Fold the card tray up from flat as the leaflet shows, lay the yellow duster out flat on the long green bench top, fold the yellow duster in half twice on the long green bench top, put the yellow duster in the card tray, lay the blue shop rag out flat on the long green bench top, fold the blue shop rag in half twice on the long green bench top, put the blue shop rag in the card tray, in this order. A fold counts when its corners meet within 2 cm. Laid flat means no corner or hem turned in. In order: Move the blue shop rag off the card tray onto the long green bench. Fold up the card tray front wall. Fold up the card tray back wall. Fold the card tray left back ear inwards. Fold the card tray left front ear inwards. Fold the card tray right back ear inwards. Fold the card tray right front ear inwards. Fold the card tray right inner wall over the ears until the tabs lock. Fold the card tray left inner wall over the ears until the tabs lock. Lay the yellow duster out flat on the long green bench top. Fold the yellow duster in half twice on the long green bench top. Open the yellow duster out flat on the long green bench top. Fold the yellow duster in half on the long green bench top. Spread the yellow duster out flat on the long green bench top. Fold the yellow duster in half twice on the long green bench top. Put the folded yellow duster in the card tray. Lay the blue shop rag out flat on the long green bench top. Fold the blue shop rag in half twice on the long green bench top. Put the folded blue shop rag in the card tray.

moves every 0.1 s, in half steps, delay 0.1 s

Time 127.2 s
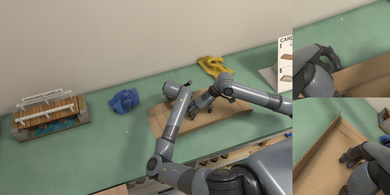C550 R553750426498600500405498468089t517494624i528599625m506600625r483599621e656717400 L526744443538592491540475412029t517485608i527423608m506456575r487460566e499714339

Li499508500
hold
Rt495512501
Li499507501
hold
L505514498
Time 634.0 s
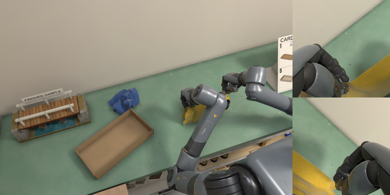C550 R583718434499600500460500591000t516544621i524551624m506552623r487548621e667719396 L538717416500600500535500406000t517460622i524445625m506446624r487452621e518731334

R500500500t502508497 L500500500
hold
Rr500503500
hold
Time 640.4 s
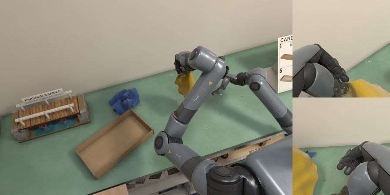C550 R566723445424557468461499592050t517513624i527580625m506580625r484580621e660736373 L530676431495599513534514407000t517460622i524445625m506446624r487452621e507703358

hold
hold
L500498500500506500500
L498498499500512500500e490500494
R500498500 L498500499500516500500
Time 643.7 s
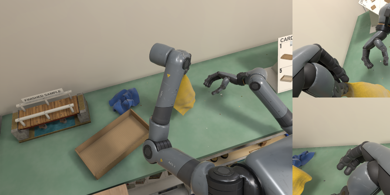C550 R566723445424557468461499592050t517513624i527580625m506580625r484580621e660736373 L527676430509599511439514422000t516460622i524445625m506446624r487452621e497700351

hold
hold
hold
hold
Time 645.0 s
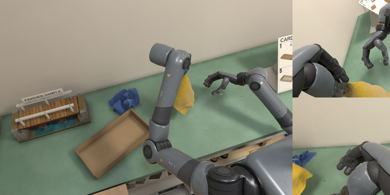C550 R566723445424557468461499592050t517513624i527580625m506580625r484580621e660736373 L527676430509599511439514422000t516460622i524445625m506446624r487452621e497700351

hold
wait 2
L500498500
L504490502
L510482508
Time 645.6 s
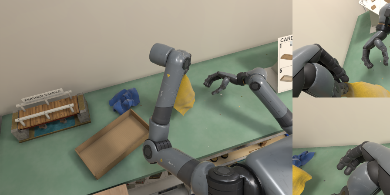C550 R566723445424557468461499592050t517513624i527580625m506580625r484580621e660736373 L527676430509599511439514422000t516460622i524445625m506446624r487452621e497700351

L514474514
L516466518
L519464517
L521464517
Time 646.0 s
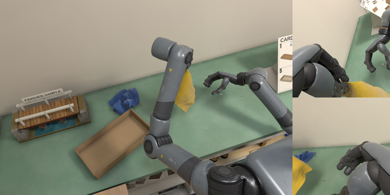C550 R566723445424557468461499592050t517513624i527580625m506580625r484580621e660736373 L529670433509599511439514422000t516460622i524445625m506446624r487452621e498695355

L519464517500500500500
L519464517
L517466516
L515468515
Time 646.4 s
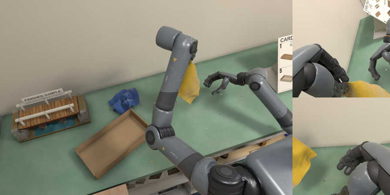C550 R566723445424557468461499592050t517513624i527580625m506580625r484580621e660736373 L534663437509599511439514422000t516460622i524445625m506446624r487452621e500688360

L511476511
L508484508
L505492504
L502496501
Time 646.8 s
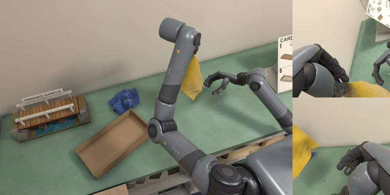C550 R566723445424557468461499592050t517513624i527580625m506580625r484580621e660736373 L536657439509599511439514422000t516460622i524445625m506446624r487452621e502683363

hold
hold
hold
hold
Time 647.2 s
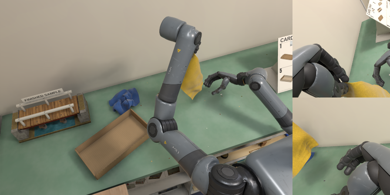C550 R566723445424557468461499592050t517513624i527580625m506580625r484580621e660736373 L536657439509599511439514422000t516460622i524445625m506446624r487452621e502683364

hold
hold
hold
R500500496498502506500t500505500i500495500m500496500r500495500
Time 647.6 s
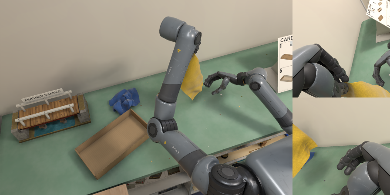C550 R566723445424557468461499592050t517513624i527580625m506580625r484580621e660736373 L536657439509599511439514422000t516460622i524445625m506446624r487452621e502683363

R501500492495502511500m500490500
R501500487492502518500t500505500i500495500m500495500r500495500
R498500484493504523500t500504500i499495500m500495500r500495500
R499500482492504525500t500504500i500495500m500497500r500495500
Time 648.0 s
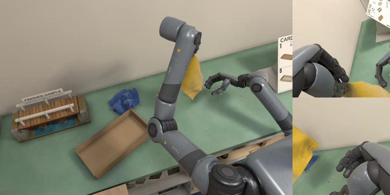C550 R566723443418547467462499593039t517518624i526575625m506573625r485575621e660738369 L536657439509599511439514422000t516460622i524445625m506446624r487452621e502683363

R499500482490504524500t500504500
R498502484490502524500t500501500i500499500m500499500
R494500482492502525500t500505499i500496499m500498499
R486498481492504525500t500502500i500499500m500499500e500506468
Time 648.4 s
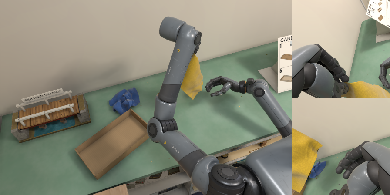C550 R565722440410530467465498594032t517522624i526571625m506570625r485570621e659741360 L536657439509599511439514422000t516460622i524445625m506446624r487452621e502683363

R477496477491504522500t500504500i500497500m500499500e507502477
R471494477492502518500t500499500i500501500m500501500
R468494478493502517500t500499500i500501500m500501500e497502486
R465494479494502515500e503500493
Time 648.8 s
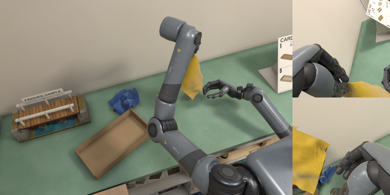C550 R559720435406513468467499595028t517524623i525568625m506570624r485570621e658742355 L536657439509599511439514422000t516460622i524445625m506446624r487452621e502683363

R467494480496502514500
R470494483497502512500e498502495
R472496484496502509500e506500502
R479496489497502507500
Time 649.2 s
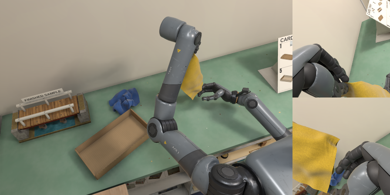C550 R552719431405503469469498595030t517524623i526570625m506570624r485570621e658742353 L536657439509599511439514422000t516460622i524445625m506446624r487452621e502683363

R486498492498502506500 L500500500
R492500494
R496500498499500502500
R500500500
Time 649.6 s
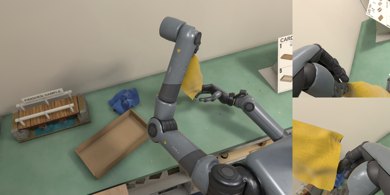C550 R549718429405500470470499595030t517524623i526570625m506570624r485570621e657742352 L536657439509599511439514422000t516460622i524445625m506446624r487452621e502683363

hold
hold
hold
hold
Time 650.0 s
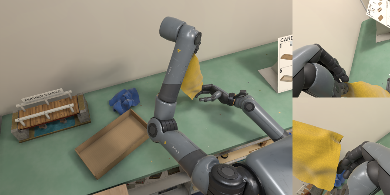C550 R550718429405499470470499595030t517524623i526570625m506570624r485570621e657742353 L536657439509599511439514422000t516460622i524445625m506446624r487452621e502683363

hold
hold
hold
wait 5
R489496495e505498509
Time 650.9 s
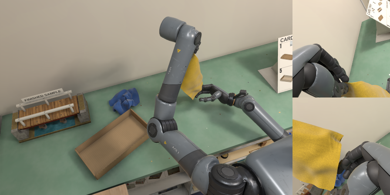C550 R549718429405499470470499595030t517524623i526570625m506570624r485570621e657742353 L536657439509599511439514422000t516460622i524445625m506446624r487452621e502683363

R478492491e505498515
R473492487
R473492487e490500504
R473490487e494498508
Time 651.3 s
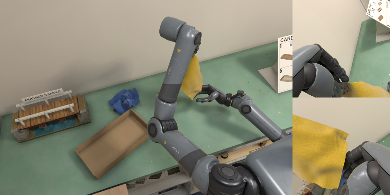C550 R545717427405499470470499595030t517524623i526570625m506570624r485570621e657742354 L536657439509599511439514422000t516460622i524445625m506446624r487452621e502683363

R477492488
R486496492
hold
hold
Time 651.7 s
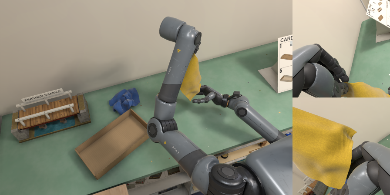C550 R541716426405499470470499595030t517524623i526570625m506570624r485570621e655742355 L536657439509599511439514422000t516460622i524445625m506446624r487452621e502683363

hold
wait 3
Rt500502500i500497500m500498500r500497500
Rt500505500i500495500m500496500r500495500
Rm500496500r500495500
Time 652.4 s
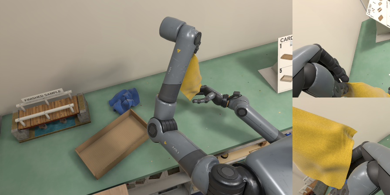C550 R541716426405499470470499595029t517524623i526569625m506570624r485570621e654742355 L536657439509599511439514422000t516460622i524445625m506446624r487452621e502683363

Rt500504500i500495500m500496500r500495500
Rt500503500i500495500m500495500r500495500
Rt500503500i500495500r500495500
Rt500504500i500495500m500495500r500495500
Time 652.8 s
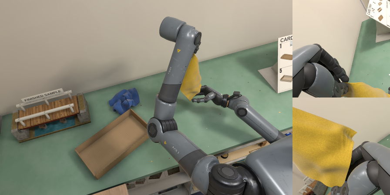C550 R541716426405499470470499595018t517529623i525563625m506565624r486563621e655742355 L536657439509599511439514422000t516460622i524445625m506446624r487452621e502683363

Rt500504500i500495500m500495500r500495500
Rt500504500i500495500m500495500r500495500
Rt500504500i499495500m500495500r500495500
Rt500504500i499494500m500495500r500494500
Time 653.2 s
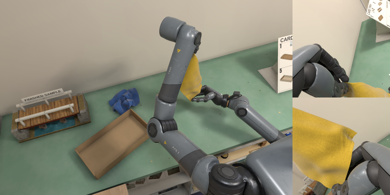C550 R541716426405499470470499595008t517533623i524557625m506559624r487557621e655742355 L536657439509599511439514422000t516460622i524445625m506446624r487452621e502683363

Rt500504500i499494500m500495500r501494500
Rt500504500i499494499m500495500r501494500
Rt500504500i500495499m500495500r500495500
Rt500506500m500495500
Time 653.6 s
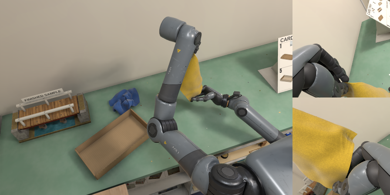C550 R541716426405499470470499595000t517537624i524552625m506553625r487550621e655742355 L536657439509599511439514422000t516460622i524445625m506446624r487452621e502683363

Rt500507500m500496500
Rt500507498i500495498m500498499
Rt501516495i499491497m500495498
Rt502523491i499487495m500492496
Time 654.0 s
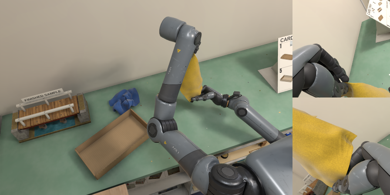C550 R541716426405499470470499595000t516537625i524550625m506550625r487547621e654742355 L536657439509599511439514422000t516460622i524445625m506446624r487452621e502683363

Rt503524491i499487495
hold
hold
hold
hold
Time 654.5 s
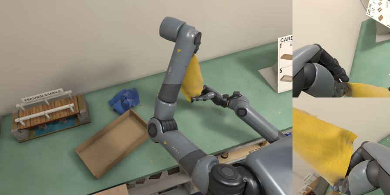C550 R541716426405499470470499595000t515538625i524548624m506548625r487547621e655742355 L536657439509599511439514422000t516460622i524445625m506446624r487452621e502683363

hold
hold
hold
hold
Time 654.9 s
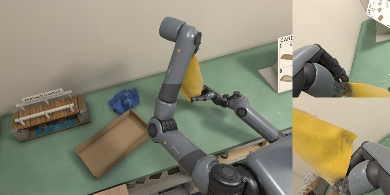C550 R541716426405499470470499595000t515538625i524548624m506548625r487547621e655742355 L536657439509599511439514422000t516460622i524445625m506446624r487452621e502683363

hold
hold
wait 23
R501490503
R504484506501500498500 L501500498500498500500
